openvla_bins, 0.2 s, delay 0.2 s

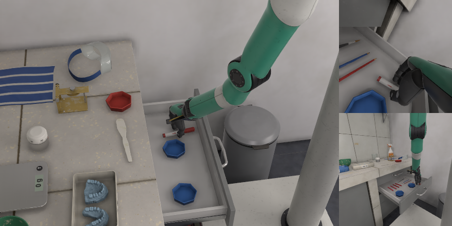R 35 69 2002, -1 71 70, -30 -67 68, 29, tips 22 34 152, 30 84 154, 6 83 154. Camera 1927, 1 -71 -70

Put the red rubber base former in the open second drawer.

128 125 125 128 128 128 72 128 128 128 128 128 128 128 128 128
